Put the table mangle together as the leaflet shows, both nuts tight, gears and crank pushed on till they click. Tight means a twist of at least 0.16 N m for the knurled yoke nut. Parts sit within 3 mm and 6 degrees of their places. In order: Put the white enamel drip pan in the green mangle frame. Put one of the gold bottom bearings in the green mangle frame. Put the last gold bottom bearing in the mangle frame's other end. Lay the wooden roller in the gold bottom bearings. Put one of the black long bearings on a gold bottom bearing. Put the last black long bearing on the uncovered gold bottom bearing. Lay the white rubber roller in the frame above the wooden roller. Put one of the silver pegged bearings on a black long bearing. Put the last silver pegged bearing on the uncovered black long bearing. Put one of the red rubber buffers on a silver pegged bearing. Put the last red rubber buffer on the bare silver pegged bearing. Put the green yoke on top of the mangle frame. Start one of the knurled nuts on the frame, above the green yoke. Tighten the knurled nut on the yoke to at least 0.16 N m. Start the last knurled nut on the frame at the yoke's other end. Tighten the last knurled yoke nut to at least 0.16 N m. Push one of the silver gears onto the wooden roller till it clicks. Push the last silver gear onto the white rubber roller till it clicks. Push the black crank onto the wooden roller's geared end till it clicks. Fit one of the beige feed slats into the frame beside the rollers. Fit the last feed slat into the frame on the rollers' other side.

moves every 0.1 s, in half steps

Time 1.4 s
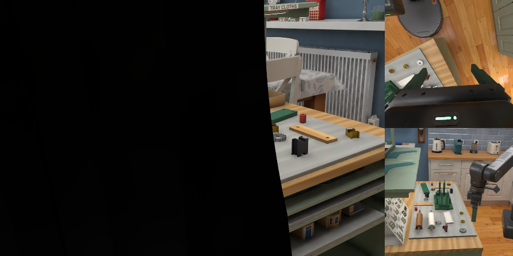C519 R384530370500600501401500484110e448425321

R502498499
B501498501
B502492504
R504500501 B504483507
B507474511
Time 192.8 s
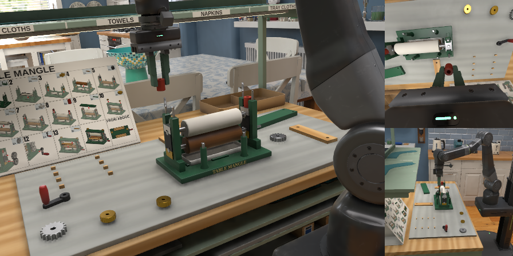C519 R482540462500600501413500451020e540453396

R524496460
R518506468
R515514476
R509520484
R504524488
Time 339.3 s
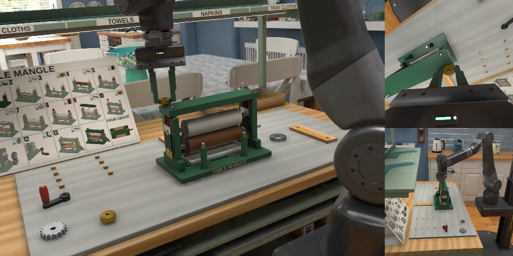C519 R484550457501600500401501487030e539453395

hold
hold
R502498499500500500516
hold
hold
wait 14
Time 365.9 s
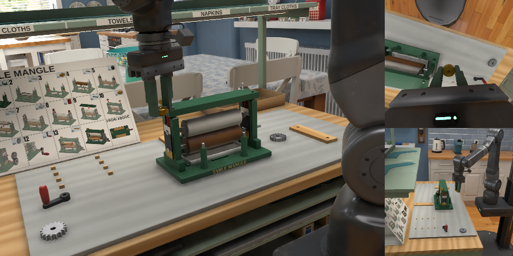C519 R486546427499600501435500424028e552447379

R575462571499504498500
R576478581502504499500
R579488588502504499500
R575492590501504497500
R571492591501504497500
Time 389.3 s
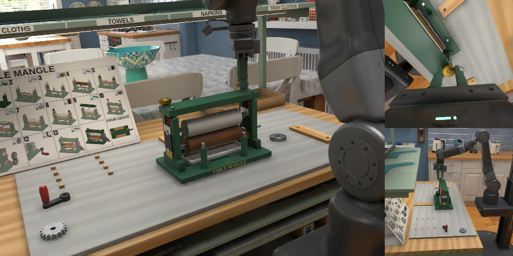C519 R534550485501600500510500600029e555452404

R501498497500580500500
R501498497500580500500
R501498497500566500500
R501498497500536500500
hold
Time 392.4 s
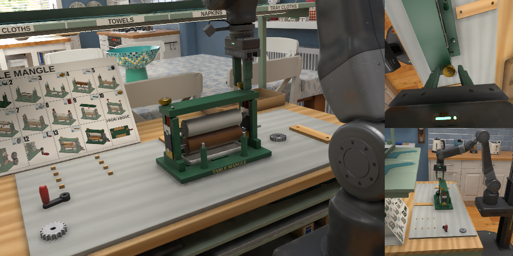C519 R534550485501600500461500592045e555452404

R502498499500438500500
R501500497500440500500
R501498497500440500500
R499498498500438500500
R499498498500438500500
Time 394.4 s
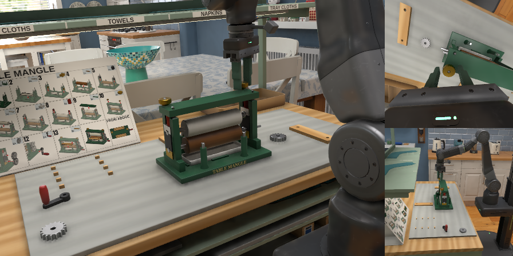C519 R534550485500600501441500419045e555452404

R501498497500500500500
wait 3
R499500498500500500497
hold
hold
R501498497500500500497
R501498497500500500497
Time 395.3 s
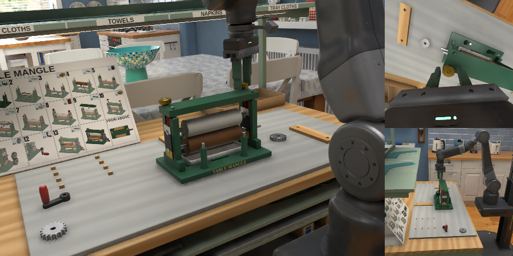C519 R534550485500600501441500419039e555452404

R501498497500500500497
R501498497501500502497
R499498498501500502497
R500498500500500500497
R500500500500500500497
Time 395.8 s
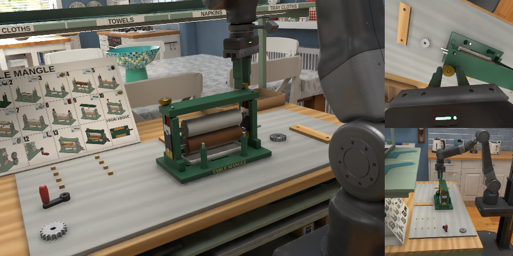C519 R534550485499600501441500419031e555452404

R501500497500500500497
R501498497500500500497
R501498497500500500497
hold
R501498497500500500497
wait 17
R501498497500512500500
R501498497500544500500
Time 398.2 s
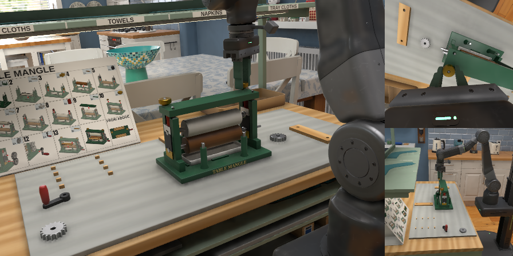C519 R534550485499600501438500421029e555452404

R501498497500570500500
R501498497500578500500
R501498497500580500500
R501498497500580500500
R501498497500580500500
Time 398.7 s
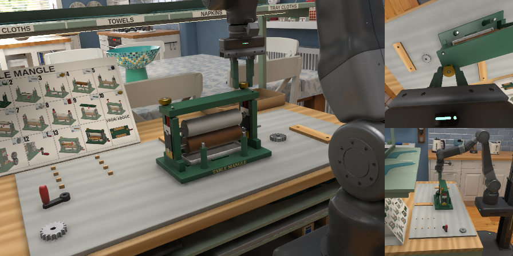C519 R534550485500600501402500480029e555452404

R501498497500580500500
R501498497500580500500
R501498497500580500500
R501498497500580500500
R501498497500580500500
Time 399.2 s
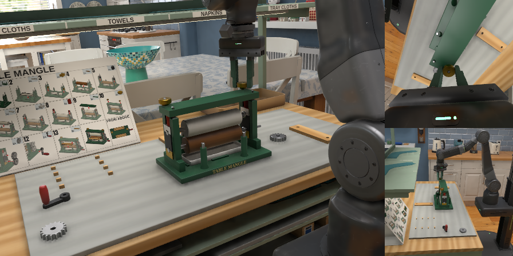C519 R534550485501600501415500552029e555452404

R501498497500580500500
R501498497500580500500
R501498497500580500500
R501498497500580500500
R501498497500580500500
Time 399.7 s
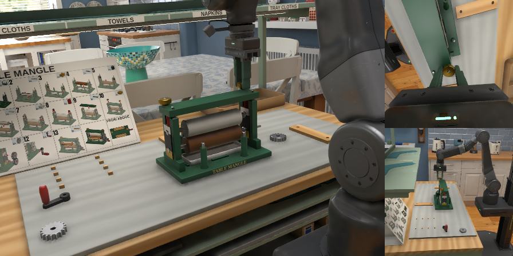C519 R534551485501600500473500596029e555452404

R501498497500580500500
R501498497500580500500
R501498497500580500500
R501498497500580500500
R501498497500566500500
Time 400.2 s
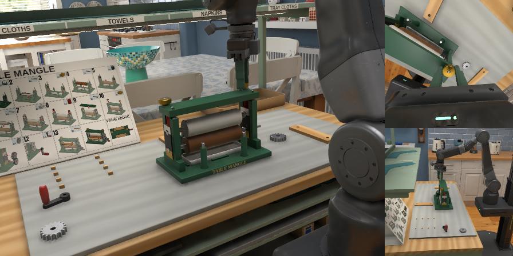C519 R534551485501600499546500589029e555452404

R501498497500536500500
hold
hold
R501498497500500500516
hold
hold
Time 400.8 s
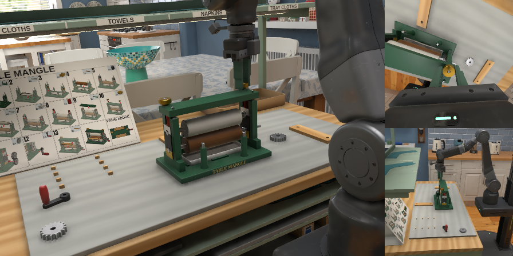C519 R534551485501600499559500580030e555452404

hold
hold
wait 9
R499500498500490500500
R499500498500466500500
R500498500500446500500
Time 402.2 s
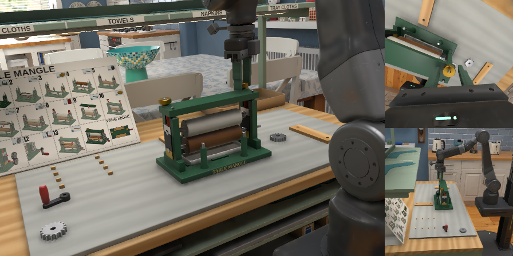C519 R534551485501600499550500587045e555452404

R502498499500440500500
R501498497500438500500
R501498497500438500500
R501498497500438500500
R501500497500438500500
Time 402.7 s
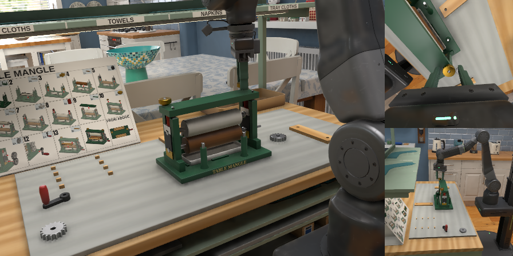C519 R534550485501600500495500600045e555452404

R499500498501438502500
R499498498501438502500
R502498499500438500500
R502498499500438500500
R501500497500440500500
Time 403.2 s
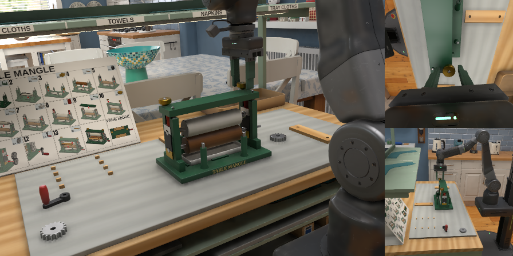C519 R534551485501600500440500580045e555452404

R501498497500440500500
R499498498500438500500
R499498498500438500500
R499500498500438500500
R501500497500438500500
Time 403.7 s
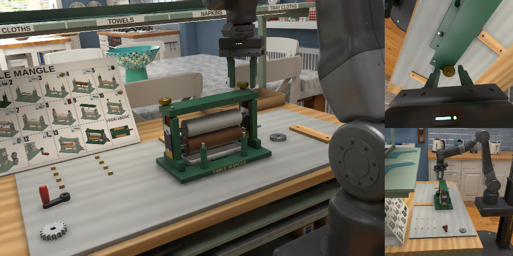C519 R534550485500600501406500535045e555452404

R502500499500438500500
R502498499500438500500
R499498498500438500500
R499498498500438500500
R499498498502438499500
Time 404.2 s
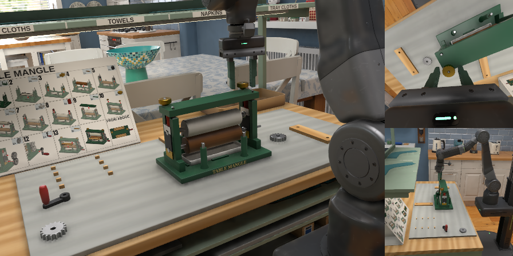C519 R534551485500600500403500477045e555452404

R502498499500438500500
R501498497500438500500
R502500499500440500500
R501500497500440500500
R501500497500448500500
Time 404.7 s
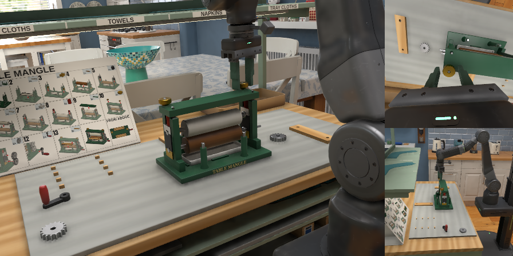C519 R534551485500600500431500428045e555452404

R499498498500470500500
hold
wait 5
R501500497500500500497
hold
R501498497
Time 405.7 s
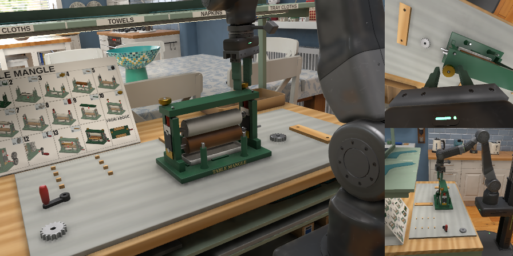C519 R534551485500600500441500419045e555452404

hold
hold
R502498499500500500497
hold
R499500498500500500497
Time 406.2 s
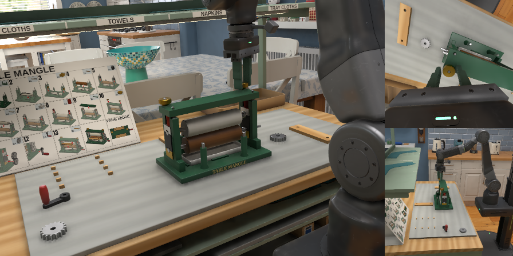C519 R535550485500600500441500419039e555452404

R499500498
R501500497503500501497
hold
R501498497500500500497
hold
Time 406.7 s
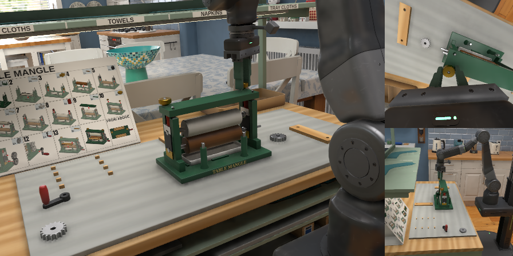C519 R535551485499600501441500419030e555452404

R500498500500500500497
hold
R499498498500500500497
hold
hold
hold
hold
hold
R501498497
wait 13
R501498497500514500500
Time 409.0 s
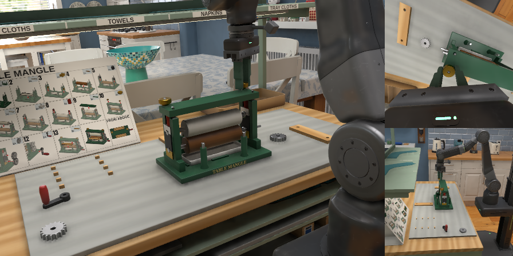C519 R534551485499600501440500420029e555452404

R501498497500544500500
R501498497500568500500
R501498497500578500500
R499498498500580500500
R499498498500580500500
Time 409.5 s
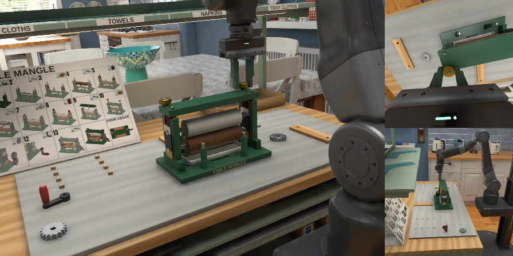C519 R534551485500600501404500473029e555452404

R499498498500580500500
R501498497500580500500
R501498497500580500500
R501498497500580500500
R501498497500580500500
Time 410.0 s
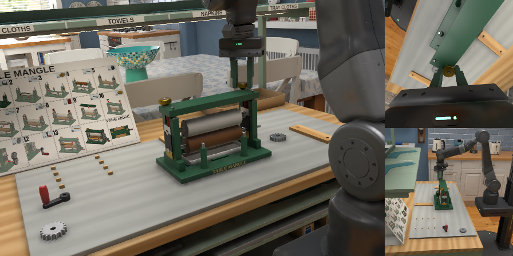C519 R534551485501600501411500545029e555452404

R499498498500580500500
R499498498500580500500
R501498497500580500500
R501498497500580500500
R501498497500580500500
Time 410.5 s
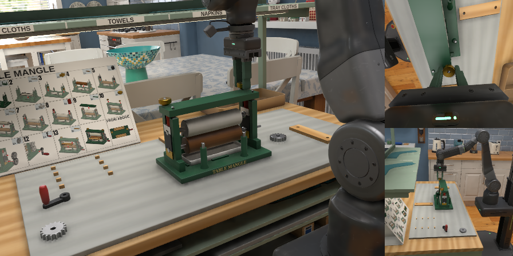C519 R534551485501600500466500594029e555452404

R501498497500580500500
R501498497500580500500
R501498497500580500500
R501498497500580500500
R501498497500580500500
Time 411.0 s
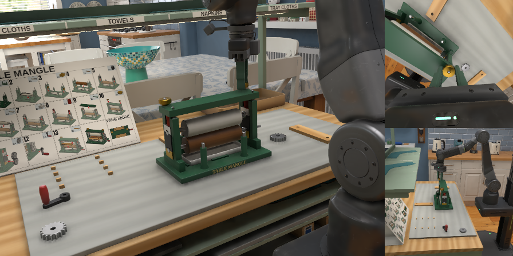C519 R534551485500600499539500592029e555452404

R501498497500568500500
R501498497500536500500
R501498497500510500500
hold
hold
R501498497500500500516
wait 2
